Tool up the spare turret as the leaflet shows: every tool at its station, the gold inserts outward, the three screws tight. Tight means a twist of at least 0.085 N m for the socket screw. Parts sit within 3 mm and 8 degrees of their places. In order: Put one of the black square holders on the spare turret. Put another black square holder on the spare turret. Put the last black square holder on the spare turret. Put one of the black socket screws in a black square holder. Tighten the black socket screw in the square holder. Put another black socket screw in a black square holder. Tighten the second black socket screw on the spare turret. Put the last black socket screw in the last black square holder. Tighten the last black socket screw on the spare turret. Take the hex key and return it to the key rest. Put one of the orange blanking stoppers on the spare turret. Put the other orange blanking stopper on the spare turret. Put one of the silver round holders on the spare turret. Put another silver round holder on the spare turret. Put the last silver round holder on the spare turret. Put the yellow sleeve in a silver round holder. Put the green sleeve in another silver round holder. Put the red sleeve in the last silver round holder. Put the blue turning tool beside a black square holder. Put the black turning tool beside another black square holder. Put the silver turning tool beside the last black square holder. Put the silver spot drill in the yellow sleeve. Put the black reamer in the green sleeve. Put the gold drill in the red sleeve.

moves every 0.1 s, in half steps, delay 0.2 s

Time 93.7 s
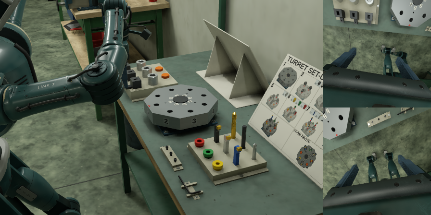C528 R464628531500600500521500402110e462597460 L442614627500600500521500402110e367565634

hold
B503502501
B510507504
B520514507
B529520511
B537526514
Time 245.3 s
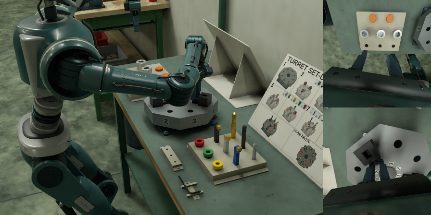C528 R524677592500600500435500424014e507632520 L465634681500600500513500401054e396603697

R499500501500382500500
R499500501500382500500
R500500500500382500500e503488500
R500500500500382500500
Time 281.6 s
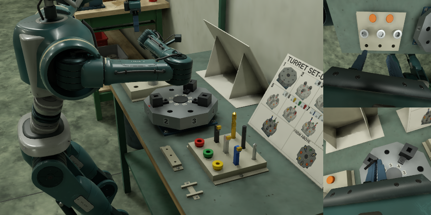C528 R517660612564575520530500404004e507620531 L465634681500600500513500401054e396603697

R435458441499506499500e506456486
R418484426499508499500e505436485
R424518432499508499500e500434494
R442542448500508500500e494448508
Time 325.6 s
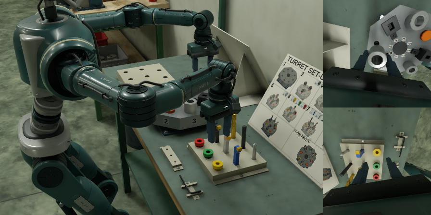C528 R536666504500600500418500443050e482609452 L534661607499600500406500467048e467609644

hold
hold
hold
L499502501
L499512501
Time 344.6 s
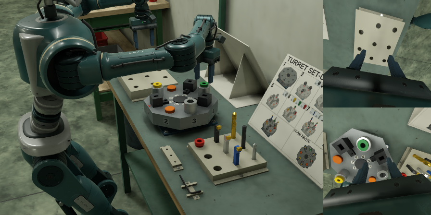C528 R533659589501600500576500435050e510605521 L474651673500600500406500467061e403608696

R480538381
R481546382 L500500500
R481554385
R483564392
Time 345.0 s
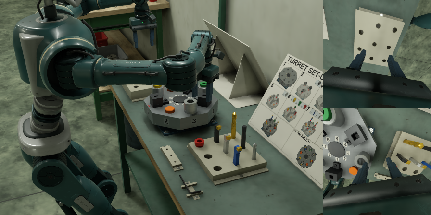C528 R529666563501600501576500435050e508607494 L474651673500600500406500467061e403608696

R487572402
R490578426e469520447
R494580453
R496564479
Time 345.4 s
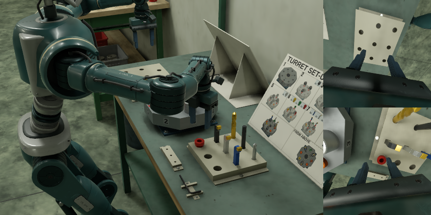C528 R525680541500600500576500435050e500613473 L474651673500600500406500467061e403608696

R500540494
R501518501
hold
hold
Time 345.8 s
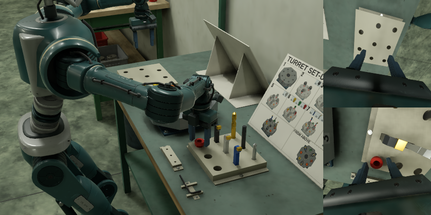C528 R525692537500600500576500435050e497617469 L474651673500600500406500467061e403608696

hold
R499498501500500500473
hold
R500498503
hold
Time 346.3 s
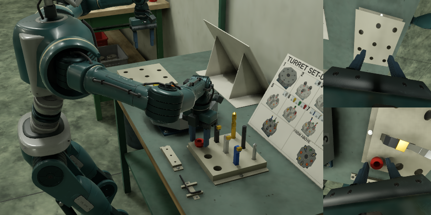C528 R525692537500600500576500435041e497617470 L474651673500600500406500467061e403608696

hold
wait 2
R500486500
R500470500
R500450503
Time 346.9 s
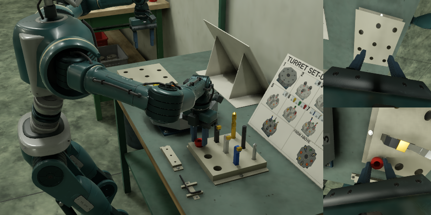C528 R525692537500600500576500435033e497617470 L474651673500600500406500467061e403608696

R500434508500502500500
R497418528500510500500
R493408551500520500500e523464533
R490410573500530500500e531460556
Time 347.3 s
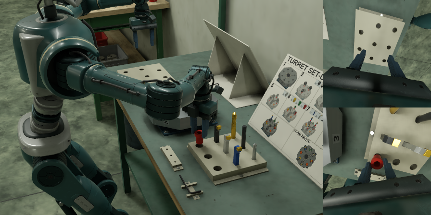C528 R525682538500600500576500435033e497614469 L474651673500600500406500467061e403608696

R488420592500536500500
R485434606499540501500
R483448607500542500500
R484474593500538500500
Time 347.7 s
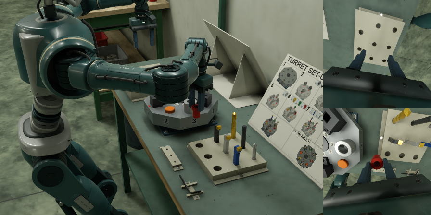C528 R523663553500600500561500421033e503607480 L474651673500600500406500467061e403608696

R486500572500530500500e514490567
R492520544503518500500
R498526518501508499500
R501518504
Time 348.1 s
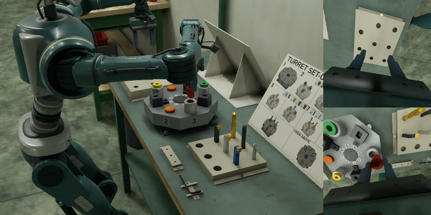C528 R519657572500600499537499407033e509603499 L474651673500600500406500467061e403608697

R500506500
hold
hold
R501508499
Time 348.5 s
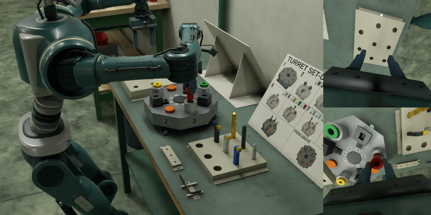C528 R519661575500600500533500406033e509605501 L474651673500600500406500467061e403608696

R503520500
R503532500
R500538500
R500536500
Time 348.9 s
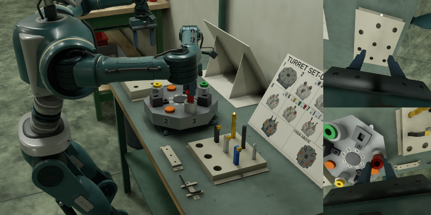C528 R519663575500600500533500406033e509606501 L474651673500600500406500467061e403608696

R500526500
hold
hold
R500502500
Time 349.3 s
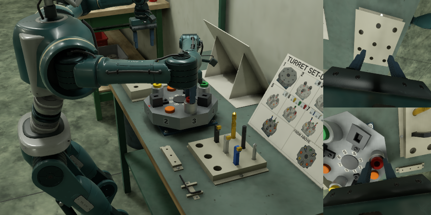C528 R519670575500600500533500406033e509609501 L474651673500600500406500467061e403608696

hold
R501502501500500500514
hold
hold
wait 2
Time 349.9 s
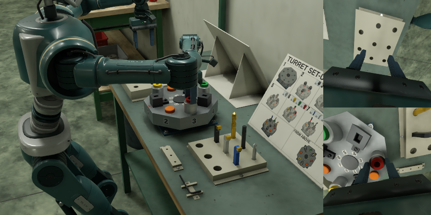C528 R519671575500600500533500406046e509610501 L474651673500600500406500467061e403608696

hold
R500484500
R503466497500502500483
R509448483500512500500
R516438462500526500500
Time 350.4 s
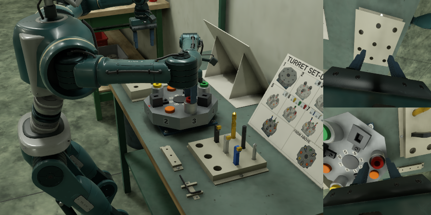C528 R519668575500600500533500406047e509609501 L474651673500600500406500467061e403608696

R533446430500548500500e484472437
R548466402500566500500e478482422
R555486390500574500500e471492414
R556500388500576500500
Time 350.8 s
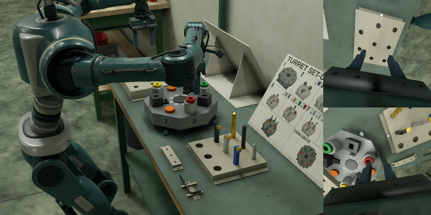C528 R525657564500600500507500400030e508604493 L474651673500600500406500467061e403608696

R555510390499576501500
R556516388499578501500
R556524388500578500500
R555530390500576500500
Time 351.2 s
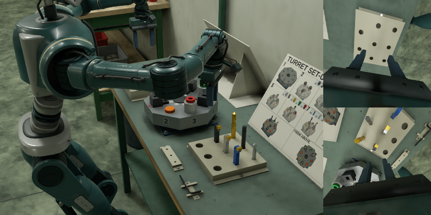C528 R537657540500600500452500413030e501604476 L474651673500600500406500467061e403608696

R552544395500570500500e475514463
R547562405499564499500e481516474
R533572436499544499500e490518487
R518576466500524500500
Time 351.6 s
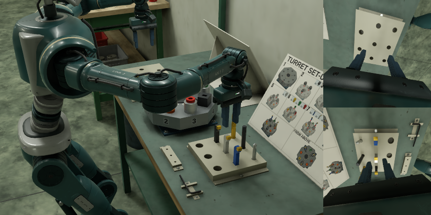C528 R548665516499600501413500451030e495608465 L474651673500600500406500467061e403608696

R505570487
R500564497499502499500
R500550500
R500538503
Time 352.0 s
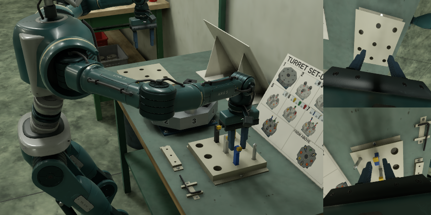C528 R551681509499600500406499467030e493612464 L474651673500600500406500467061e403608696

R499520501
hold
hold
hold
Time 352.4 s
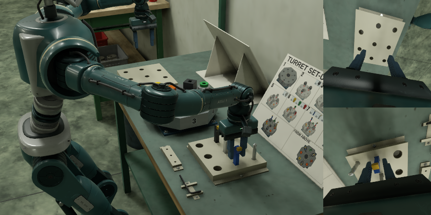C528 R551688509500600500406500467030e494615465 L474651673500600500406500467061e403608696

R501500501500500500470
hold
hold
hold
hold
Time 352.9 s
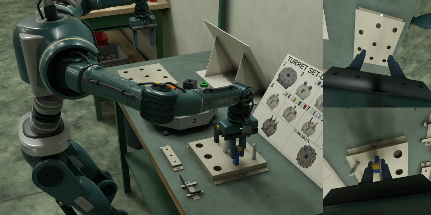C528 R552688510500600500406500467016e494615465 L474651673500600500406500467061e403608696

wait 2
R500486500
R500470500
R500450503500498500500
R500434506500496500500
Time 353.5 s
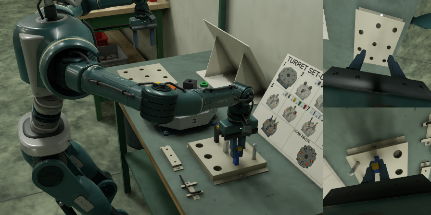C528 R551687510500600500406500467012e494615465 L474651673500600500406500467061e403608696

R497414517500490500500e500468500 Le500502500
R491398534500480500500e504460507
R483398560500464500500 Le501496499
R478408582500452500500
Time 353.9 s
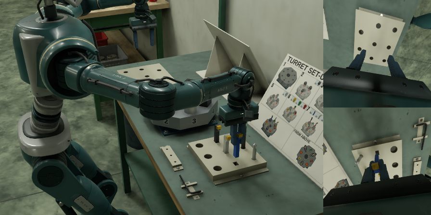C528 R551673511500600500407500463012e494610464 L474651673500600500406500467061e403608697

R474426600500442500500
R469444610500436500500
R468458617499432501500
R468466617501430501500
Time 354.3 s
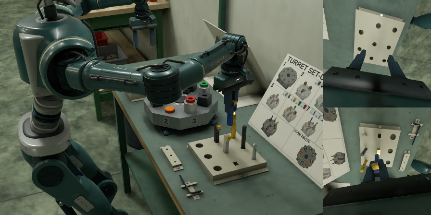C528 R547653527500600500424500435012e498603471 L474651673500600500406500467061e403608696

R469474621501428501500
R469482621500428500500e528484590
R467488622500428500500e522484595
R468490619501428499500e515488594
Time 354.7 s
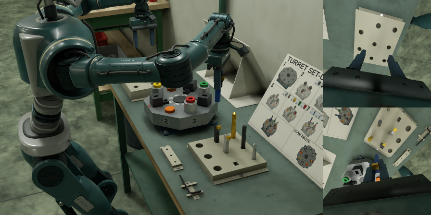C528 R540646553499600500468500405012e505600487 L474651673500600500406500467061e403608696

R466492621501426499500
R468494619500426500500
R466498621500426500500
R466500621501428499500
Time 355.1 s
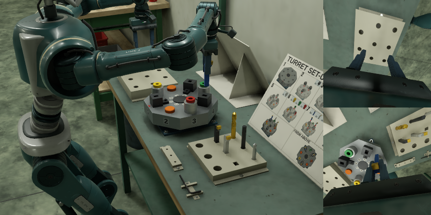C528 R533643579500600500522500402012e509597509 L474651673500600500406500467061e403608696

R468510619501430499500e476502614
R468524617501430501500e466508612
R477542594500444500500
R484558568501460499500
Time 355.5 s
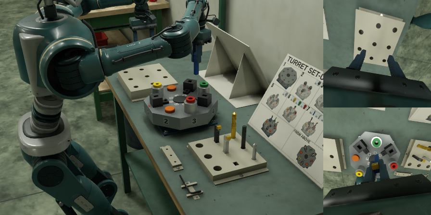C528 R526644605500600499570500428012e506598534 L474651673500600500406500467061e403608696

R492552535501478499500
R497538514
R501518501
hold
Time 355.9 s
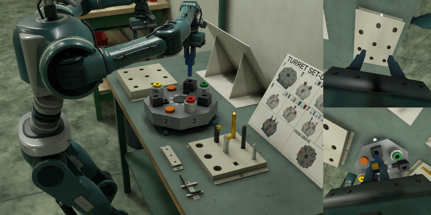C528 R521655621500600499589500454012e500604549 L474651673500600500406500467061e403608696

hold
R500500500
hold
R500506500500498500500
R500510500
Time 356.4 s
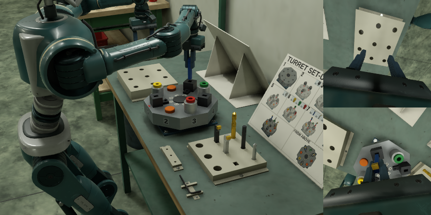C528 R522657621500600499589500454012e500605549 L474651673500600500406500467061e403608696

R500514500
R500518500
R499526499
R499528499
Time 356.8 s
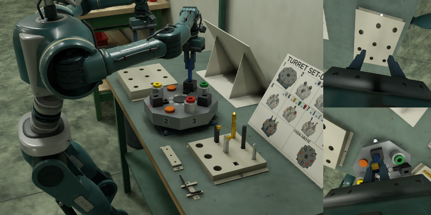C528 R522659621500600499589500455012e500606550 L474651673500600500406500467061e403608696

R500524500
R500518500
hold
hold
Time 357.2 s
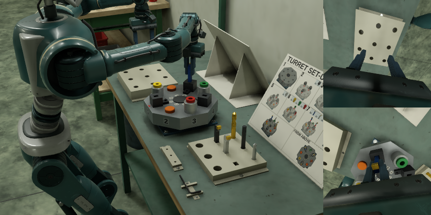C528 R521665621500600500589500455012e501609549 L474651673500600500406500467061e403608696

R500502500500500500515
R500502500500500500514
R500500500
hold
